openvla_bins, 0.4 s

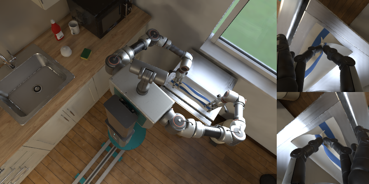R 644 115 1512, -10 36 93, -92 32 -23, 0, tips 0 -9 145, 23 77 145, 0 7 147, -23 77 145. L 335 -119 1571, -10 36 93, 14 -92 37, 0, tips 0 9 145, 23 -87 142, 0 -7 146, -23 -78 145. Base. Camera 1454, 10 -36 -93

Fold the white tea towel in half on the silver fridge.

110 149 144 128 129 130 0 128 128 128 128 128 128 128 128 128 128 128 128 110 148 144 127 128 130 0 128 128 128 128 128 128 128 128 128 128 128 128 128 128 128
